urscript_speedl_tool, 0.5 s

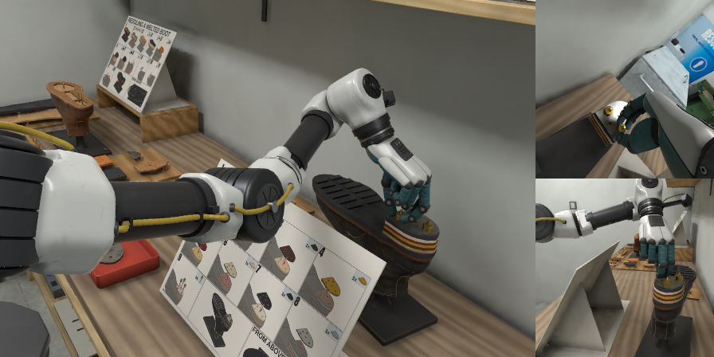R 252 420 743, 1 100 1, 81 0 -58, 10, tips 14 34 124, 24 59 124, 6 58 124, -10 43 56, -22 42 51. Base. Camera 658, 2 44 90, 100 -4 0

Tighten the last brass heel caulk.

speedl(in_tool([0.000, 0.002, 0.001, 0.01, 0.00, -1.64]), a=5)
rq_move(205)
set_thumb([-0.008, -0.031, 0.007])
set_index([0.002, 0.016, 0.002])
set_middle([0.000, 0.016, 0.003])
set_ring([0.000, 0.000, 0.000])
set_little([0.000, 0.000, 0.000])
set_base([0.000, 0.000, 0.000])
